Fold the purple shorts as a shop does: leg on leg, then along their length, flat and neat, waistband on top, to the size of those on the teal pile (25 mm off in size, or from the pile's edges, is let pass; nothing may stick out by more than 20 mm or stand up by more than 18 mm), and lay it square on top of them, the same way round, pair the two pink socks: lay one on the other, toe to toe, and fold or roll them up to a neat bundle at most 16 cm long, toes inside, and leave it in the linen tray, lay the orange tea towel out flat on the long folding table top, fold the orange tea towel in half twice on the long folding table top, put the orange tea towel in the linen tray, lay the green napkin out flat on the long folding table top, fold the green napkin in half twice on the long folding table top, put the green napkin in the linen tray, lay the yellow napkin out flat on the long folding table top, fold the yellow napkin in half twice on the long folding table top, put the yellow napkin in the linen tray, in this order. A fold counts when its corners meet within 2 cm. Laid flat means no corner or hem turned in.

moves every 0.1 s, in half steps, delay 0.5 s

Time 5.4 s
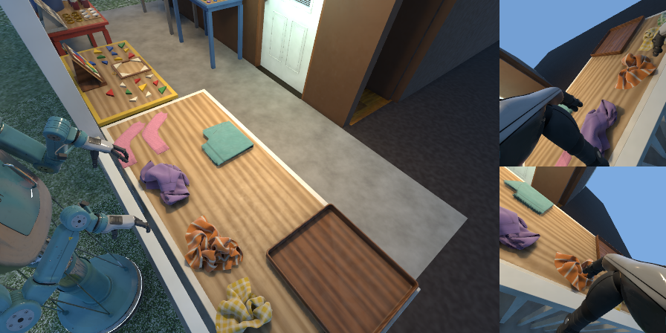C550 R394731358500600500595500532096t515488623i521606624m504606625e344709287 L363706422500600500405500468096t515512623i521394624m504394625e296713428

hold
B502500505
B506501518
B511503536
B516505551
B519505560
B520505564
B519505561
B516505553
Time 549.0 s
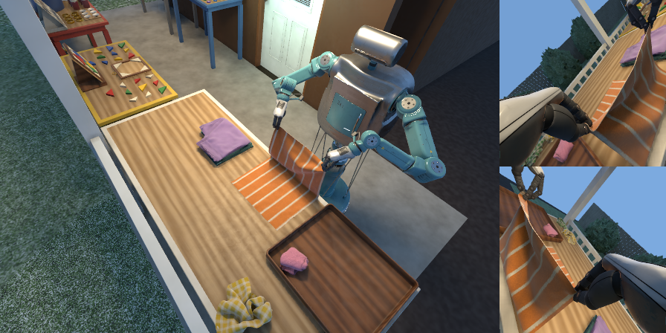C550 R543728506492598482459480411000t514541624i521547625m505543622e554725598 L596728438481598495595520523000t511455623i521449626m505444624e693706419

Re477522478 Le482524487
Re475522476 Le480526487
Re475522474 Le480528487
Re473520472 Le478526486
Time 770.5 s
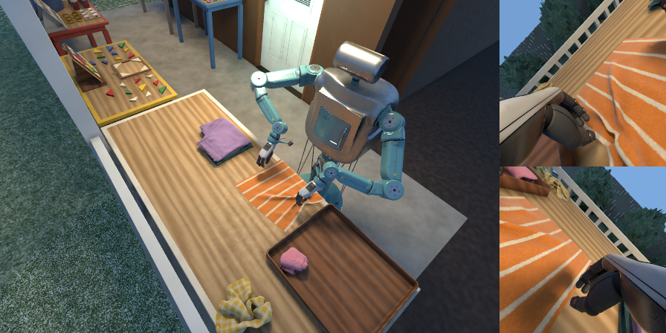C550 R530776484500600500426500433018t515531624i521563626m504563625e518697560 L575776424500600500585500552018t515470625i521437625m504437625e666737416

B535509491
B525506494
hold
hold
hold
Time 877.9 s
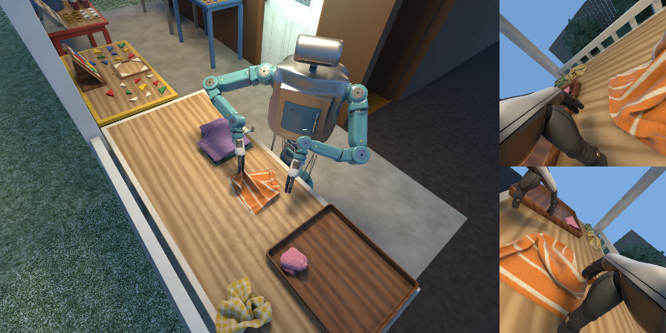C550 R496766475501599486508486401096t515491624i521602625m504603626e454711567 L559768444495599485532515594090t515506624i521400626m504401625e642736466

hold
R500502497m501501499
R492508487
R484514475501500498500
R473522460503500500500
R469530449504500501500i500499500e506510459
R466532442503500500500i501500500
R468532443503502500500i500501500
R475526454503502500500 L500500500
R482516467m500500501
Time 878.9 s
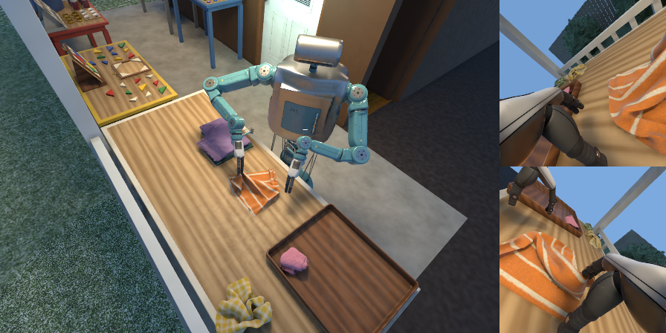C550 R494768472501599486507486401096t515491624i521602626m504603625e455712563 L559768444495599485532515594090t515506624i521400626m504401625e642736466

R490508483m500499501
R496502495500500500500
hold
Rm500499500
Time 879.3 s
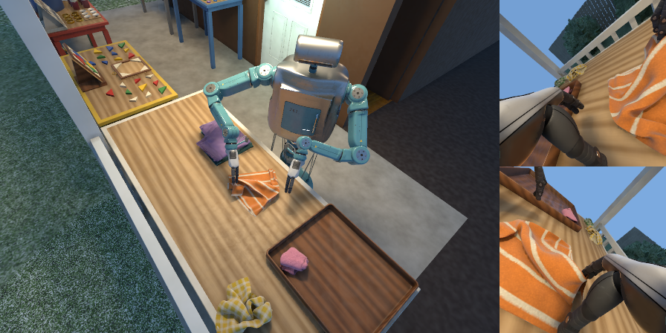C550 R487775460501599489507489401096t515491624i522602625m504604625e457715554 L559768444495599485532515594090t515506624i521400626m504401625e642736466

hold
Ri500505498m500509499
Ri501498500m500513497
Ri501485503m500512497
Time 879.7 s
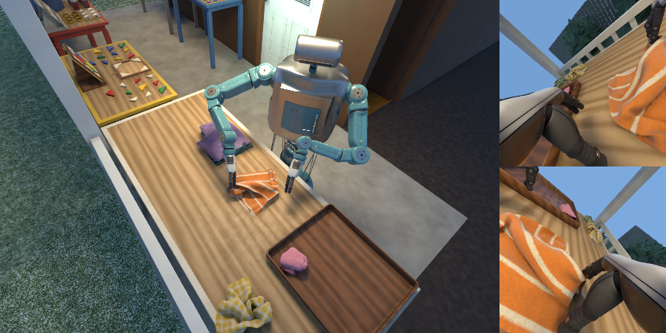C550 R486776457502599490507490401096t515491624i521602626m504603626e458715552 L559768444495599485532515594090t515506624i521400626m504401625e642736466

Ri501485503m500509498
Ri500489502
Rm500503500
Ri500499500
Ri500498500
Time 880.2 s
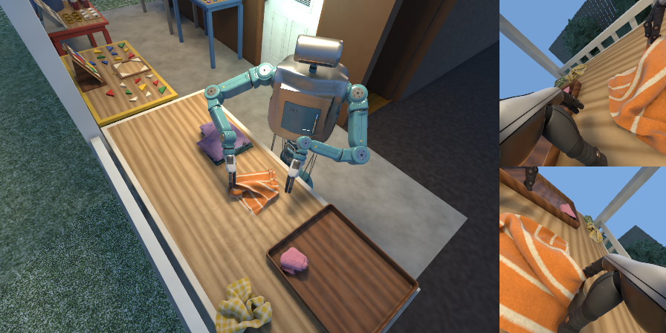C550 R485776457501599490507490401096t515491624i522595627m504614623e457715552 L559768444495599485532515594090t515506624i521400626m504401625e642736466

Ri500497500
Ri500496500
Ri500496500
Ri500496500
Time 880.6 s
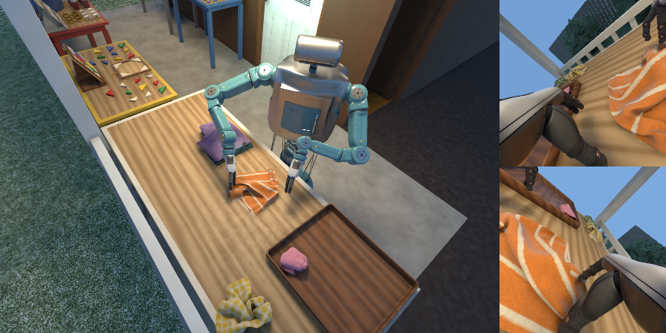C550 R485776457501599490507490401095t515491624i522583629m504620623e457715552 L559768444495599485532515594090t515506624i521400626m504401625e642736466

hold
Ri500498499
R500490500
R503468500i500498499
R503450500500500503500i499494499
R503444500i499494499
R503456500i500494499
R500476500i500496499
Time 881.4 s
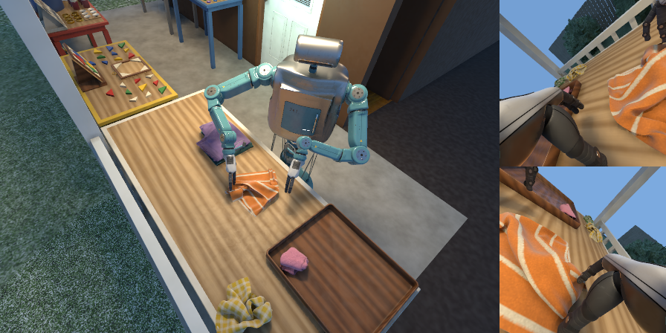C550 R485776457501599490507490401091t515491624i522575629m504620623e457715552 L559768444495599485532515594090t515506624i521400626m504401625e642736466

Ri500497498
R500500500i500497498
hold
hold
